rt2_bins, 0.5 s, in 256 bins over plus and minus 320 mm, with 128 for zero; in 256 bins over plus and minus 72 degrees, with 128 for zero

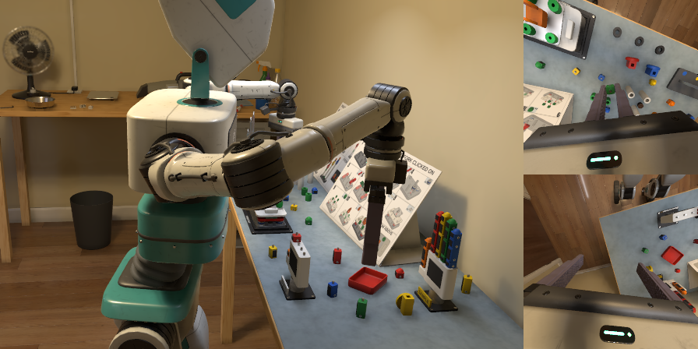R 430 -281 1117, 0 0 -100, 19 98 0, 128. L 275 616 975, 1 0 -100, -65 76 0, 21. Base. Camera 242 -1217 1553, -2 95 -32, 100 4 5

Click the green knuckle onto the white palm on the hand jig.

0 128 128 128 128 128 128 0 132 72 135 128 128 155 255 128 128 128
